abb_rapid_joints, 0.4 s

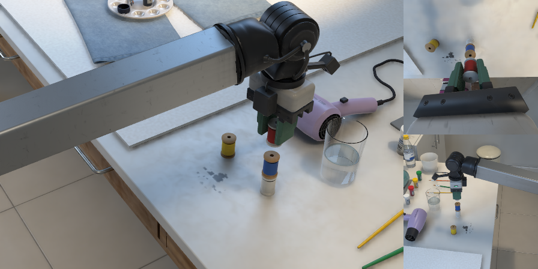R joints -82 97 288 348 0 -97 162, 101 1157 145, 1 0 -100, 99 17 0, 26. Camera 687 587 793, -63 45 -64, 57 82 2
MoveAbsJ [-82.1,97.4,287.8,348.0,-0.3,-97.4,162.3], vmax, fine, tool0;
g_MoveTo 26.4;

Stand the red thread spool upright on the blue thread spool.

MoveAbsJ [-82.2,96.6,287.1,347.0,-0.3,-96.7,162.3], vmax, fine, tool0;
g_MoveTo 0.0;
